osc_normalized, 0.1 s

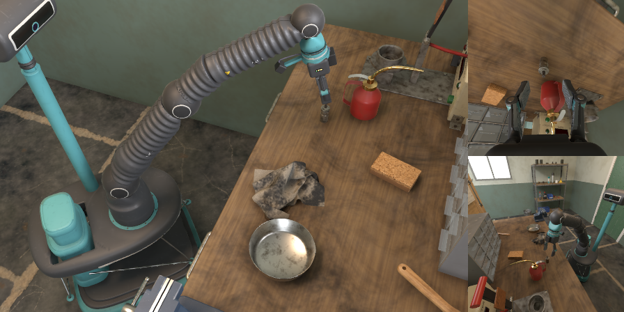R 657 -199 934, 25 -8 -97, 31 95 0, 60. Camera 135 -962 1804, 19 59 -78, 93 -37 -5

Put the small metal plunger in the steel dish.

[0.011, -0.012, -0.072, 0.000, 0.000, 0.000, -0.25]
